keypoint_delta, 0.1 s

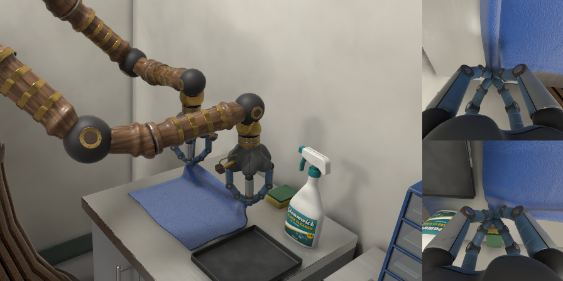R 168 666 1044, 13 99 1, 8 -2 100, 6, tips 0 -11 176, 14 0 176, 0 14 175, -12 1 176. L -13 665 1257, 4 99 12, -7 12 -99, 7, tips 0 14 175, 14 -1 175, 0 -12 174, -11 0 173. Camera 735, 4 42 90, 100 -8 0

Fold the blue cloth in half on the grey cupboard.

R486492489508499512507498500t500523483i467501474m501468475r533500473 L486493489508498513507499499t500479486i469501477m500530477r528499479
